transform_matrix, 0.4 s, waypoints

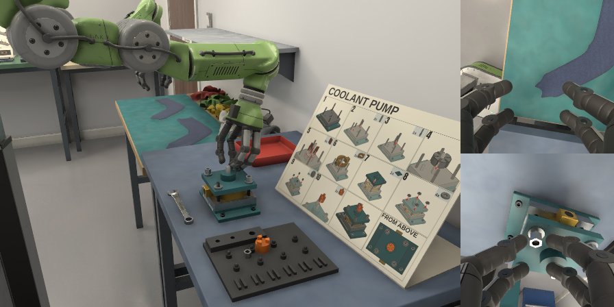R 497 -18 97, -32 -20 -93, 53 -85 0, 19, tips 18 -18 147, 18 17 147, -18 18 147, -18 -18 147. L 296 560 170, 0 0 -100, 92 39 0, 55, tips 19 35 146, 18 -36 146, -18 -35 147, -18 35 146. Base. Camera 369 -899 481, 13 92 -38, 99 -14 -1
right matrix: 0.783 0.533 -0.319 0.497 0.495 -0.846 -0.198 -0.018 -0.376 -0.003 -0.927 0.097; gripper: 0.019; thumb: 0.018 -0.018 0.147; index: 0.018 0.017 0.147; middle: -0.018 0.018 0.147; ring: -0.018 -0.018 0.147
left matrix: -0.386 0.922 -0.001 0.296 0.922 0.386 0.000 0.560 0.000 -0.001 -1.000 0.170; gripper: 0.055; thumb: 0.019 0.035 0.146; index: 0.018 -0.036 0.146; middle: -0.018 -0.035 0.147; ring: -0.018 0.035 0.146
base: 0.000 0.000 0.000

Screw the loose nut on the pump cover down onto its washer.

right matrix: 0.871 0.347 -0.348 0.496 0.321 -0.938 -0.132 -0.015 -0.372 0.003 -0.928 0.097; gripper: 0.008; thumb: 0.018 -0.011 0.145; index: 0.018 0.009 0.144; middle: -0.018 0.010 0.145; ring: -0.018 -0.010 0.145
left matrix: -0.387 0.922 0.000 0.296 0.922 0.387 0.000 0.561 0.000 -0.001 -1.000 0.170
base: 0.000 0.000 -0.001
